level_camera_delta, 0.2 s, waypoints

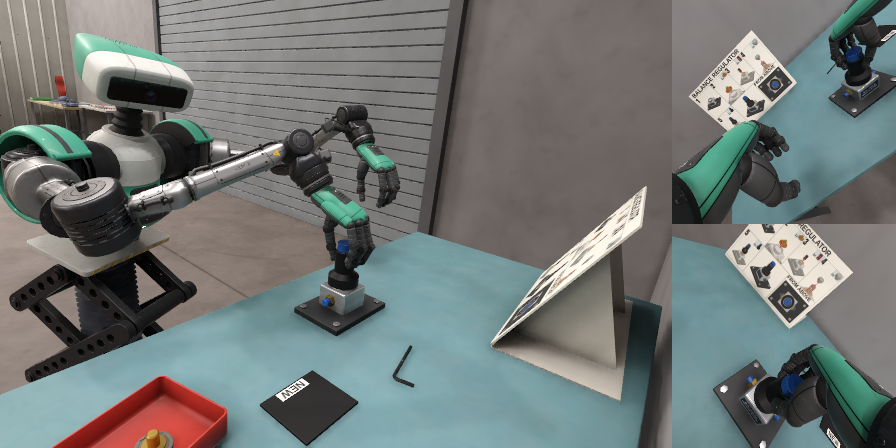R 38 286 690, 1 100 1, 94 0 -34, 28, tips 14 26 124, 21 68 125, 4 70 125, -13 63 122, -28 66 109. L 106 236 949, 0 100 0, -70 0 72, 45, tips 15 -17 125, 21 -76 126, 4 -76 125, -12 -76 122, -28 -79 109. Camera 399, 2 31 95, 100 -7 0

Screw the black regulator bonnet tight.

R500500500500518501485t504519495i500490498m500492497r500500500l500500500 L500500500500500500501t500500500i500500500m500500500r500500500
